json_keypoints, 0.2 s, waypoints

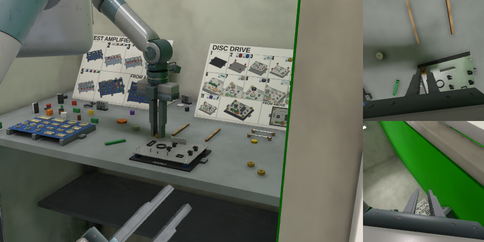R 221 -215 169, 81 36 46, 59 -43 -69, 30. L 388 447 41, 0 0 -100, 63 -78 0, 18. Base. Camera 23 -802 512, 32 89 -31, 94 -33 1
{"right": {"points": [123.7, -258.4, 114.1, 206.1, -204.0, 186.7, 235.5, -225.5, 152.2]}, "left": {"points": [388.9, 447.0, 160.7, 400.2, 432.3, 40.6, 376.5, 461.7, 40.7]}, "base": [0.0, 0.0, 0.000]}

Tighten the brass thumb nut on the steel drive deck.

{"right": {"points": [123.6, -258.3, 114.0, 206.0, -203.9, 186.7, 235.4, -225.4, 152.2]}, "left": {"points": [389.5, 446.4, 161.7, 388.9, 436.6, 41.7, 389.0, 456.6, 41.7]}, "base": [-0.1, 0.1, 0.000]}
